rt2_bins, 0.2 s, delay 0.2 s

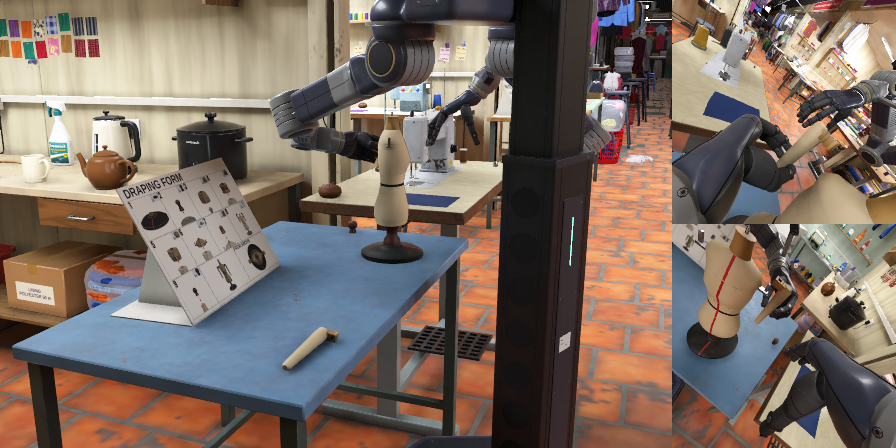R 330 -331 276, 0 1 -100, 86 50 0, 96, tips 15 -12 123, 21 106 124, 4 106 125, -13 106 122, -28 105 102. L 422 -179 259, -87 -41 -28, -43 90 3, 15, tips 15 -31 124, 23 -63 125, 6 -60 125, -10 -43 56, -22 -42 51. Base. Camera -770 1260 520, 68 -70 -24, -72 -69 -1

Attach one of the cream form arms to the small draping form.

0 128 128 129 128 128 128 0 128 128 128 128 128 128 128 128 128 128 128 128 128 128 128 128 128 129 128 128 128 254 128 128 128 128 128 128 128 128 128 128 128 128 128 128 128 128 128 128
